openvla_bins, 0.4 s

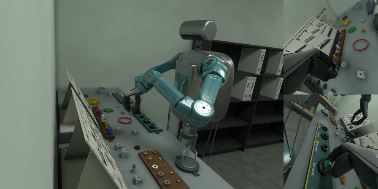R -29 106 1391, -10 96 26, -12 25 -96, 22, tips 15 27 124, 24 64 126, 7 64 125. L -57 80 1020, -10 96 27, 93 18 -32, 9, tips 15 -33 124, 24 -57 126, 6 -58 125. Base. Camera 514, 10 -96 -26

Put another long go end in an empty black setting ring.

128 132 129 128 128 128 19 129 127 128 128 128 128 128 128 128 128 128 128 128 128 128 0 128 128 128 128 128 128 128 128 128 128 128 128
